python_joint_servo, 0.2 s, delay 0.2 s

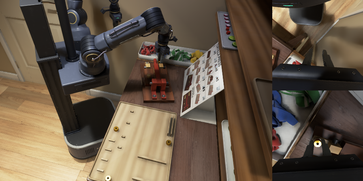R joints 11 55 29 88 -54 58 -139, 524 -138 826, 0 0 -100, 5 -100 0, 24. L joints -37 11 -27 130 -21 45 26, 316 178 938, 0 0 -100, 0 100 0, 30. Torso joints 504. Base. Camera -89 -1067 1601, 31 65 -70, 92 -40 3
right.servo_j([0.200, 0.963, 0.502, 1.540, -0.947, 1.011, -2.426])
right.gripper.move(0.024)
left.servo_j([-0.653, 0.199, -0.465, 2.269, -0.364, 0.793, 0.461])
left.gripper.move(0.030)
torso.move(0.504)
base.move(0.000, 0.000, 0.000)

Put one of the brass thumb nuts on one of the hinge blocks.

right.servo_j([0.200, 0.969, 0.497, 1.541, -0.952, 1.003, -2.423])
right.gripper.move(0.000)
